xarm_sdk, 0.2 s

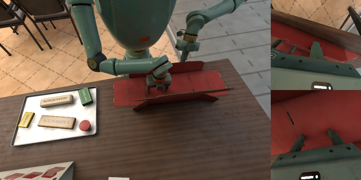R 394 -19 815, 1 0 -100, 21 98 0, 81. L 300 168 866, 36 -26 -89, 20 96 -20, 0. Base. Camera 729 -217 1482, -49 12 -86, 31 95 -5
right.set_servo_cartesian([393.8, -18.7, 814.9, 180.0, 0.4, 167.7])
right.set_gripper_position(622)
left.set_servo_cartesian([300.3, 168.0, 866.5, -167.3, 23.7, 173.3])
left.set_gripper_position(0)
base.move(0.0, 0.0, 0.0)

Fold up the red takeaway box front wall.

right.set_servo_cartesian([392.0, -19.2, 805.5, 179.9, 0.1, 168.1])
left.set_servo_cartesian([315.1, 165.4, 867.1, -168.4, 24.2, 172.9])
